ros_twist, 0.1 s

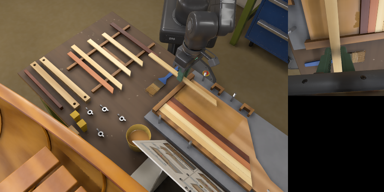R 465 -22 81, 12 -9 -99, 80 -58 15, 18. Base. Camera 1040 -97 846, -52 -6 -85, -14 99 2

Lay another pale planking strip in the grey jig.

twist: {linear: {x: 0.194, y: 0.155, z: 0.000}, angular: {x: -0.09, y: -0.09, z: 0.04}}
gripper: {position: 0.000}
cmd_vel: {linear: {x: 0.000, y: 0.000}, angular: {z: 0.00}}
